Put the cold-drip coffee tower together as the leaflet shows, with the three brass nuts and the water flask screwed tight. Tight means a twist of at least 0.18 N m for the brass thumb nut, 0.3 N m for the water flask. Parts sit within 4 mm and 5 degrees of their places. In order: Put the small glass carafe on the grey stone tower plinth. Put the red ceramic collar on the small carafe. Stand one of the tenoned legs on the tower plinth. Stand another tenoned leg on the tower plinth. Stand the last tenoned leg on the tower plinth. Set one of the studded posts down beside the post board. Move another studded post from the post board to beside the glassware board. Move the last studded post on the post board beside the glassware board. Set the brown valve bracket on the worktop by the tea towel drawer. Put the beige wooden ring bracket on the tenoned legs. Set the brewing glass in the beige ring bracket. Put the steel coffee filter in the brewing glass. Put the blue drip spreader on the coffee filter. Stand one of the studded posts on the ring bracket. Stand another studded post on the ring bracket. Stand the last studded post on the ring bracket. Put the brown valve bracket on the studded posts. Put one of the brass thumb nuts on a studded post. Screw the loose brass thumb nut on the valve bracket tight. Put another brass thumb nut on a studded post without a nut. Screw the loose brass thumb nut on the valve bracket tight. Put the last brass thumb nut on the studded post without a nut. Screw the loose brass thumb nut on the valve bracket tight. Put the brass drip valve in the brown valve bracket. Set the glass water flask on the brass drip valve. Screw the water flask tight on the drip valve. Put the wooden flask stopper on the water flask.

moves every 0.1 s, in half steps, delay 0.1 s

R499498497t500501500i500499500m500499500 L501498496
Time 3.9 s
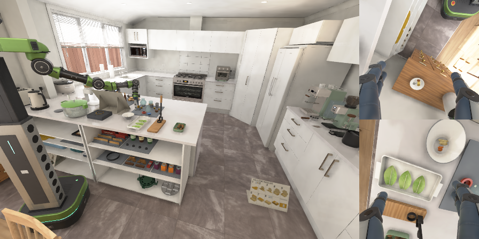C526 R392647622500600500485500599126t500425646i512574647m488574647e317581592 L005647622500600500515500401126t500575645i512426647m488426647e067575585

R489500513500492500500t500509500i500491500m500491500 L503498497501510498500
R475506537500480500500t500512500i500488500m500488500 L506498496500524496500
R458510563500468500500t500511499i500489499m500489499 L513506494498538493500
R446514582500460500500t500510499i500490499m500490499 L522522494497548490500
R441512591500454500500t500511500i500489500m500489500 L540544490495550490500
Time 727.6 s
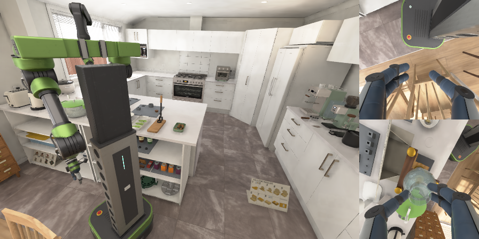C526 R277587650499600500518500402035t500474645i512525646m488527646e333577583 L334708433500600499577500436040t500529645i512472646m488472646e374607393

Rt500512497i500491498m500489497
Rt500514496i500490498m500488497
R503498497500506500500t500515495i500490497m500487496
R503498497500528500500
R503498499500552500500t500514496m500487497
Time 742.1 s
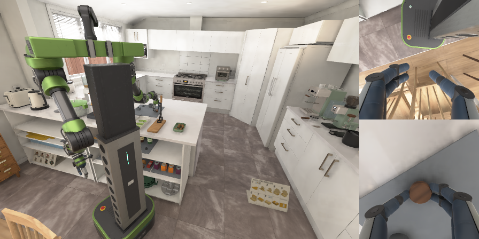C526 R436684692500600500441500419036t500474644i512527647m488528646e410614594 L338708444500600499577500436040t500529645i512472646m488472646e377607404

R499448497
R499462497
R499476497
hold
hold
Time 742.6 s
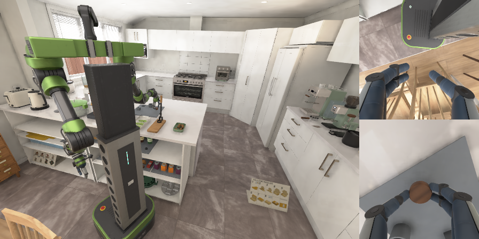C526 R436676692500600500441500419036t500474644i512527647m488528646e410615593 L338708444500600499577500436040t500529645i512472646m488472646e377607404

hold
hold
hold
R499498497t500529488
R497498497
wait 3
R483474495500494500500
R461448489500488500500
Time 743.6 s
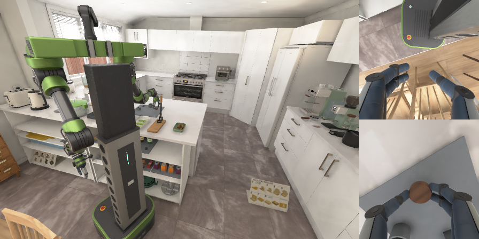C526 R436676692500600500441500419036t500474644i512527647m488528646e410615593 L338708444500600499577500436040t500529645i512472646m488472646e377607404

R433420484500484500500
R412408478500482500500
R396402474500480500500
R390404467500480500500
R388402469500482500500
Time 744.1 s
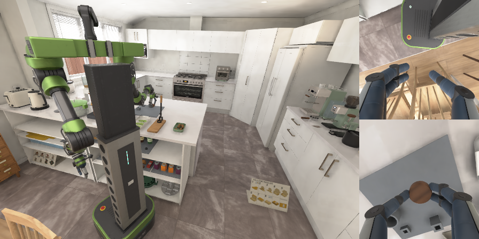C526 R424663690500600500449500414036t500474644i512527647m488527646e405618589 L338708444500600499577500436040t500529645i512472646m488472646e377607404

R388402467497482501500
R386404468497482501500
R384408467497482501500
R381408468499484502500
R379406469499484502500
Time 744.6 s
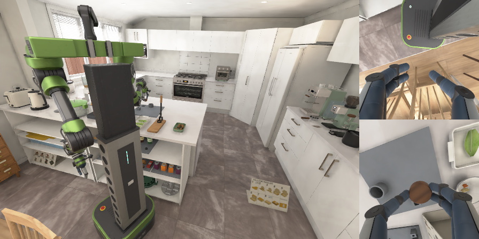C526 R402645684500600500460500408036t500474644i512527647m488527646e397620587 L338708444500600499577500436040t500529645i512472646m488472646e377607404

R379406469499486502500
R381406470500484500500
R381410470500486500500
R381412468500486500500
R381414468497486501500
